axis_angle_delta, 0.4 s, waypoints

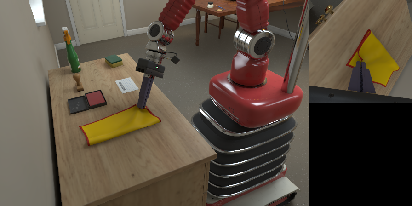R 555 37 886, 47 30 -83, 69 46 56, 2. Camera 769 758 1399, -29 -78 -56, -92 39 -6

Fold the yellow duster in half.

position: -0.3 0.1 -0.2; rotation: 0.39 -0.42 0.82 0.9; gripper: 0.0
